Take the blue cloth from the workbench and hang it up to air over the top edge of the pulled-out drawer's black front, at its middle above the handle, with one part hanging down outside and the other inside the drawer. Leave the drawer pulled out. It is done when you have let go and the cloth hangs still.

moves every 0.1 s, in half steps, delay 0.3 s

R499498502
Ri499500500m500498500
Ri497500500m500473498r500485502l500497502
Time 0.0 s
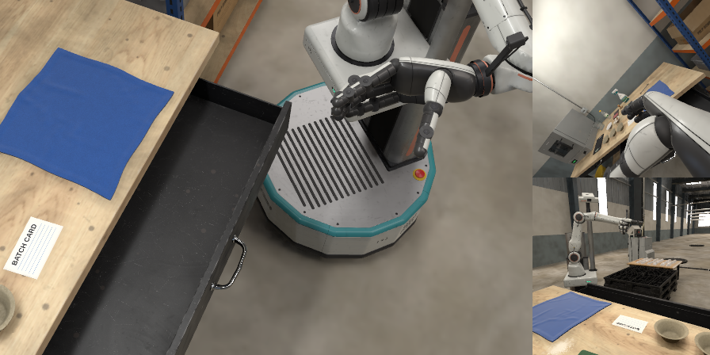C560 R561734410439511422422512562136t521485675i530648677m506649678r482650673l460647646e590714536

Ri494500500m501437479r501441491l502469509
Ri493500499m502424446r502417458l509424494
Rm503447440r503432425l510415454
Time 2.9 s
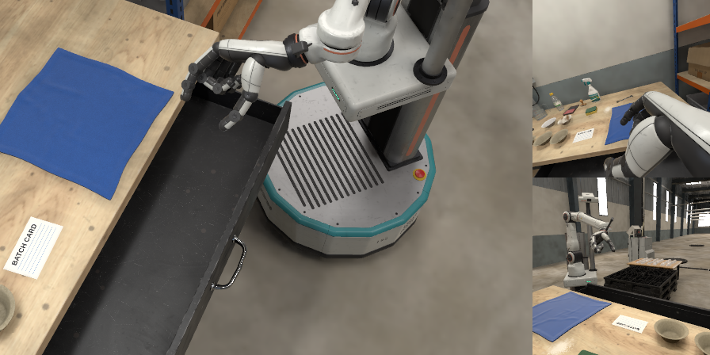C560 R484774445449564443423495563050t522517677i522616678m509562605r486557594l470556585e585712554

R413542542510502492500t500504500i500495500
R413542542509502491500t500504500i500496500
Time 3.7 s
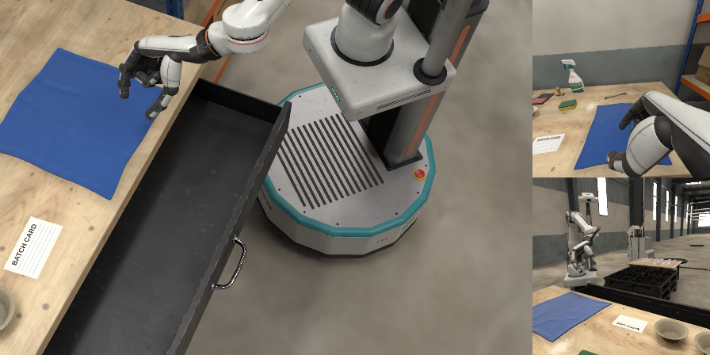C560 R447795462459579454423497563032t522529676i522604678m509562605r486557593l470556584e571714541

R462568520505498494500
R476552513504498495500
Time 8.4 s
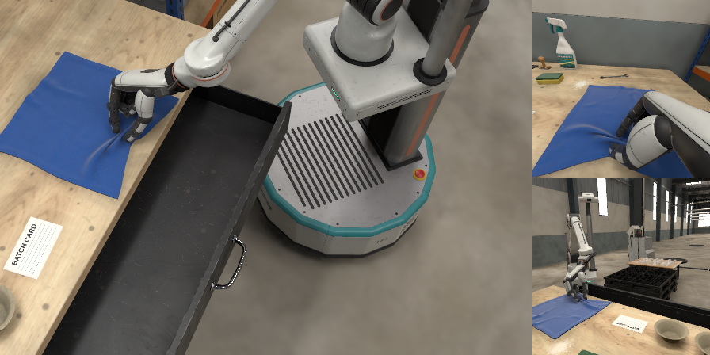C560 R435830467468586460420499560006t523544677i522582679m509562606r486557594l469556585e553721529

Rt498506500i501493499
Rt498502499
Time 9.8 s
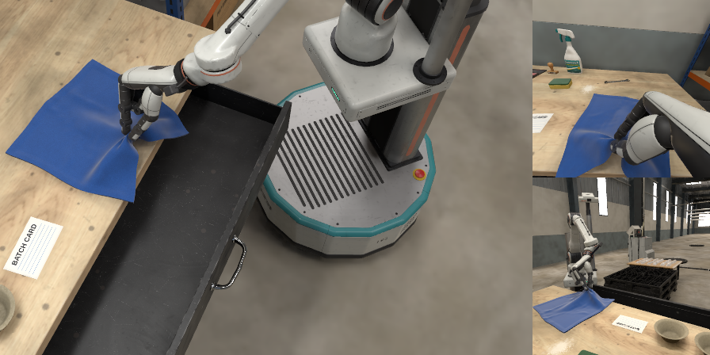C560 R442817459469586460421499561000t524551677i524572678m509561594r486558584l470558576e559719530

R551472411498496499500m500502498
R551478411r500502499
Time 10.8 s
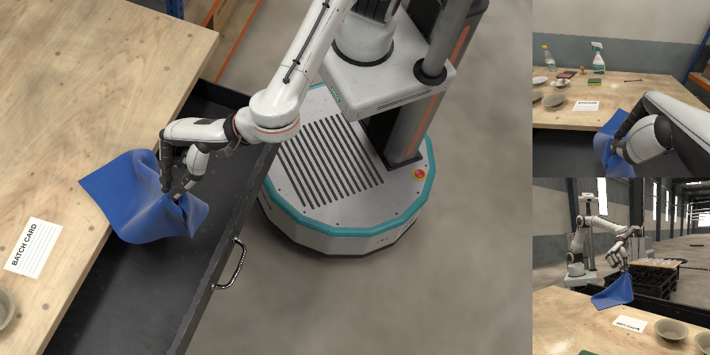C560 R469800412469586460420499560000t524551677i524572678m509564589r486561579l469559572e563724513

hold
hold
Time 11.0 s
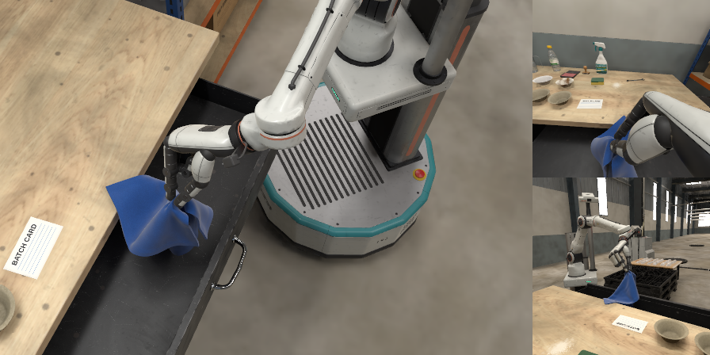C560 R472799409470586459419499559000t524551677i524572678m509564589r486561579l469559572e564725511

hold
hold
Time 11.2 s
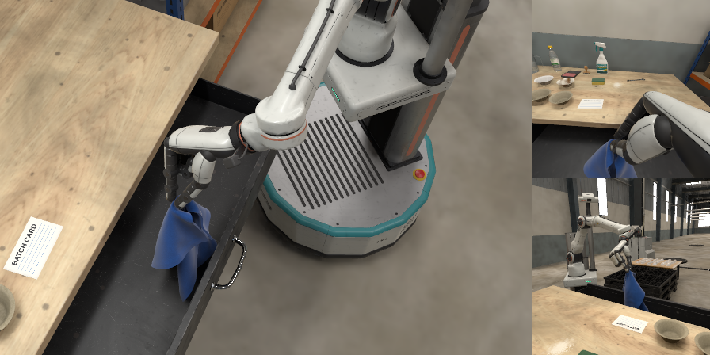C560 R472799409470586459419500559000t524551677i524572678m509564589r486561579l469559572e564726510

R500496504
hold
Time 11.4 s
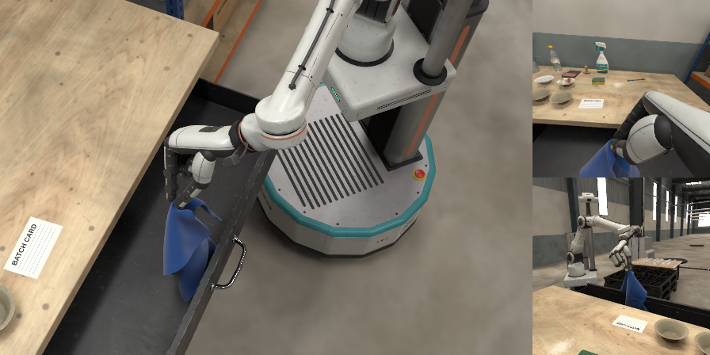C560 R472799409470586459419500559000t524551677i524572678m509564589r486561579l469559572e564726510

R500496504
hold
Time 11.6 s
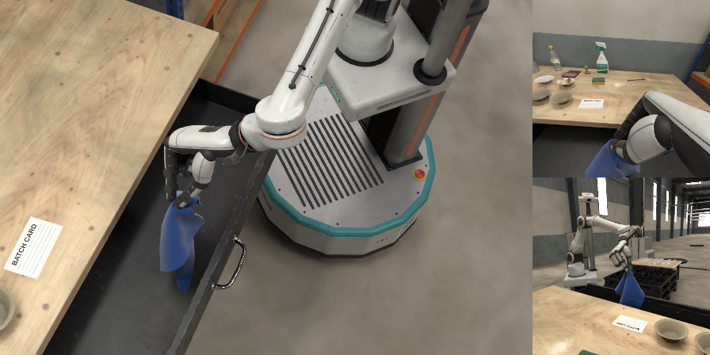C560 R472799409470586459419500559000t524551677i524572678m509564589r486561579l469559572e564725511

hold
R501498503
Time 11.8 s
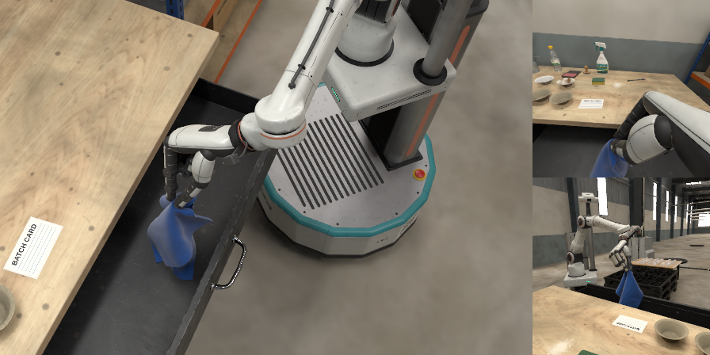C560 R472799409470586459419500559000t524551677i524572678m509564589r486561579l469559572e564725511

R506498501
R527498488
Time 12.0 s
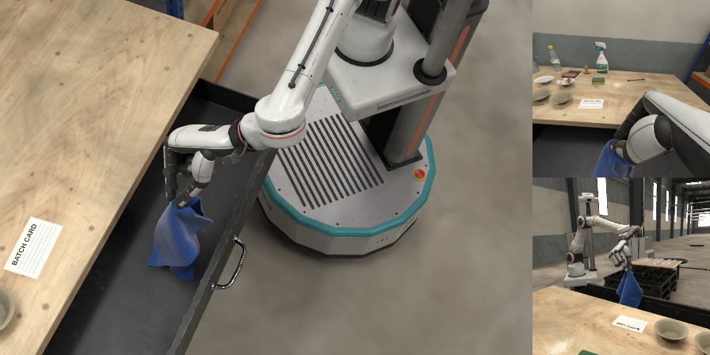C560 R472799409470586459419500559000t524551677i524572678m509564589r486561579l469559572e564725511

R553500476
R573502465
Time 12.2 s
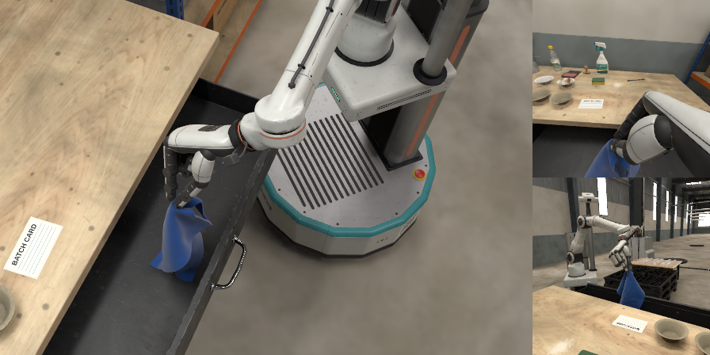C560 R472799409470586459419500559000t524551677i524572678m509564589r486561579l469559572e564725511

R584504459
R588508457
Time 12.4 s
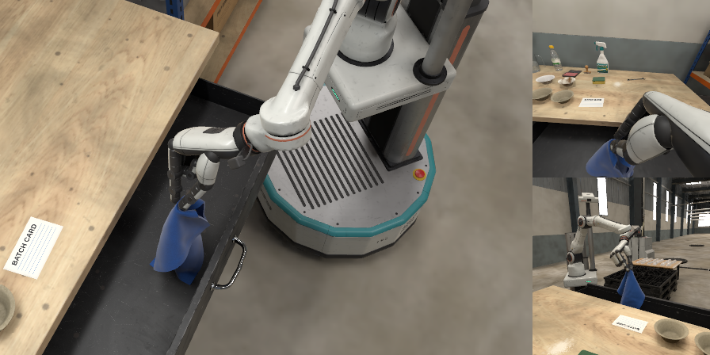C560 R475799407470586459419500559000t524551677i524572678m509564589r486561579l469559572e564725510

R587518458
R578534463
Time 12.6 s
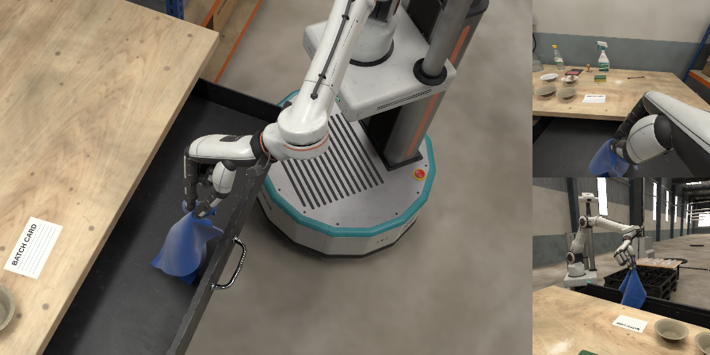C560 R484799403470586459419500559000t524551677i524572678m509564589r486561579l469559572e567726509

R571550469
R562568475
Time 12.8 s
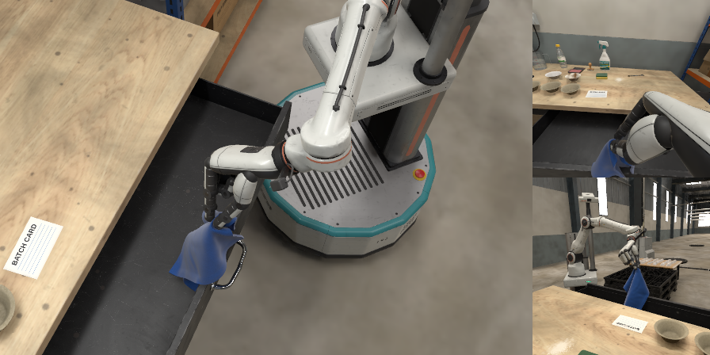C560 R494801398469586459419499559000t524551677i524572678m509564589r486561579l469559572e570727506

R552580482
R544588485
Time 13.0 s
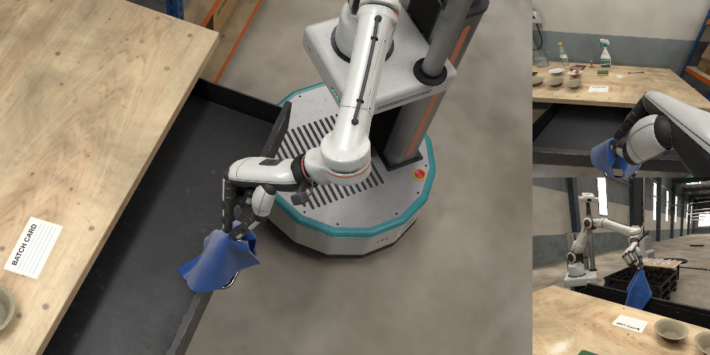C560 R502805394469586459419499559000t524551677i524572678m509564589r486561579l469559572e572729503

R536586488
R527580493
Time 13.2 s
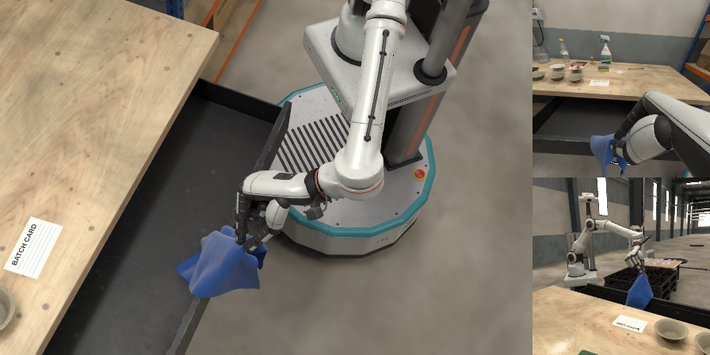C560 R508814391469586459419499559000t524551677i524572678m509564589r486561579l469559572e574731499

R520570496
R514566498
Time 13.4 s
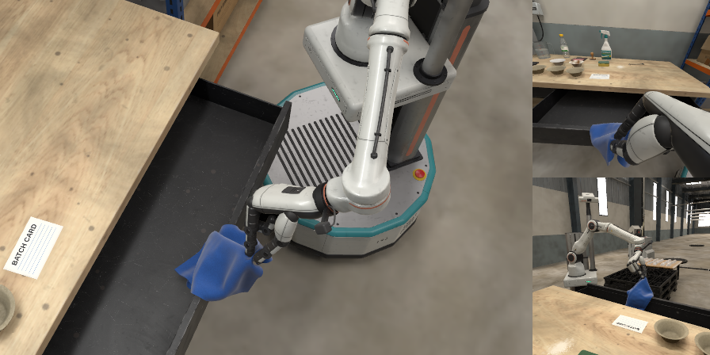C560 R513824389469586459419499559000t524551677i524572678m509564589r486561579l469559572e575734496

R512564499
R506564501
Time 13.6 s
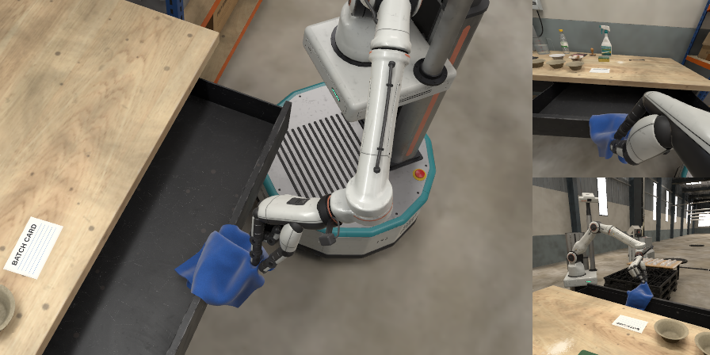C560 R516832388469586459419499559000t524551677i524572678m509564589r486561579l469559572e576737492

R503562503
R502554505
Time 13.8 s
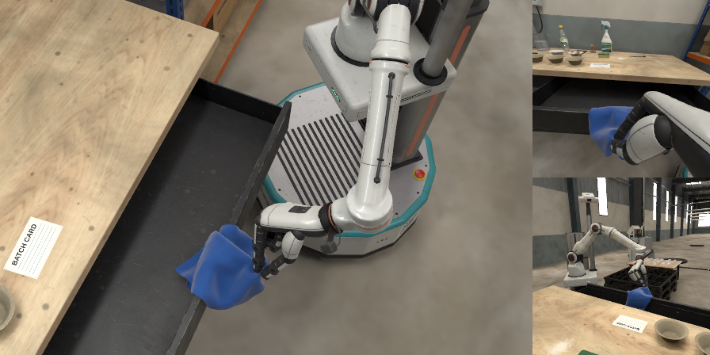C560 R517840387469586459419499559000t524551677i524572678m509564589r486561579l469559572e576739489

R501542503
R501520503
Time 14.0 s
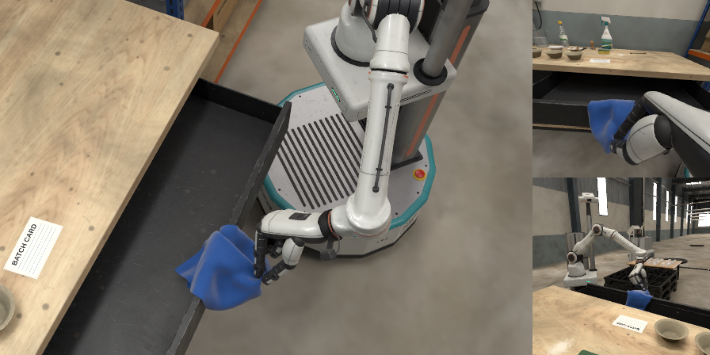C560 R518847387470586459419500559000t524551677i524572678m509564589r486561579l469559572e576742487

hold
R501496503
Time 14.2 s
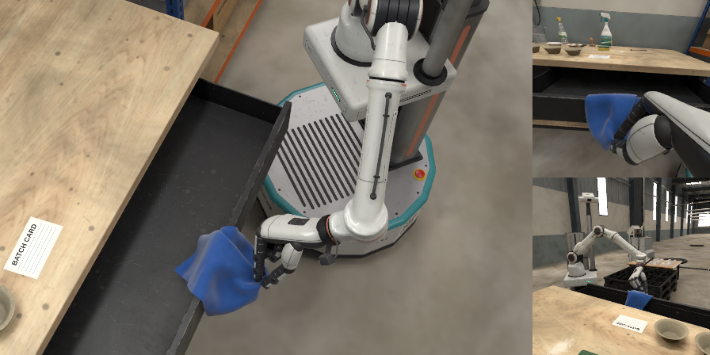C560 R518853387470586459419500559000t524551677i524572678m509564589r486561579l469559572e576745485

hold
hold
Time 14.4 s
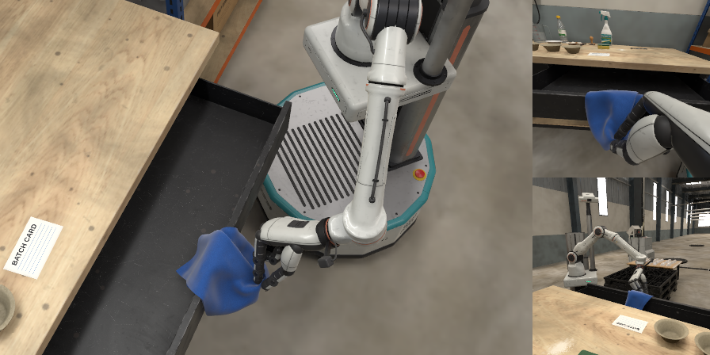C560 R518855387470586459419500559000t524551677i524572678m509564589r486561579l469559572e576746483

hold
Rt500527491i504476490m500500501r500500501l500500501
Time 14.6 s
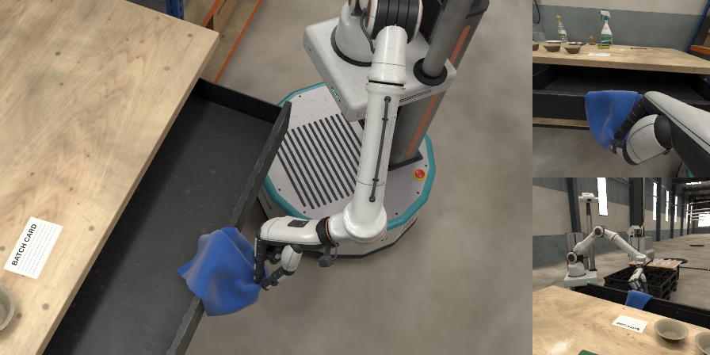C560 R518855387470586459419500559000t524551677i524572678m509564589r486561579l469559572e576746484

Rt499512495i501493496m500499506r500500504l501499502
Rt498493499i498515501m500498512r500497510l501497508
